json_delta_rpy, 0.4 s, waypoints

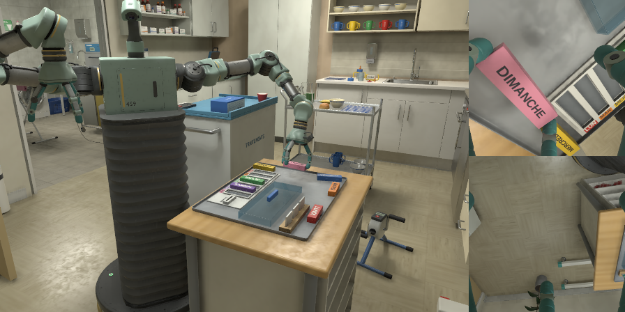R 374 -253 392, 0 0 -100, 0 100 0, 142, tips 0 -82 147, 71 41 147, -71 41 147. L 231 604 87, 18 -29 -94, 49 -80 34, 111, tips 0 59 148, 59 -30 147, -58 -29 147. Base. Camera 1453 -159 584, -88 35 -31, 37 93 0

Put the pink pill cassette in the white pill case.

{"right": {"position": {"x": 0.1, "y": 0.3, "z": -0.2}, "rotation": {"roll": 0.1, "pitch": 0.0, "yaw": 0.0}}, "left": {"position": {"x": 52.7, "y": -81.8, "z": 1.8}, "rotation": {"roll": 2.8, "pitch": 0.6, "yaw": 2.8}, "grip": 0.82, "thumb": {"thumb_x": 0.0, "thumb_y": 6.8, "thumb_z": -1.7}, "index": {"index_x": -3.0, "index_y": -5.0, "index_z": -2.0}, "middle": {"middle_x": 0.7, "middle_y": -7.0, "middle_z": -1.7}}}
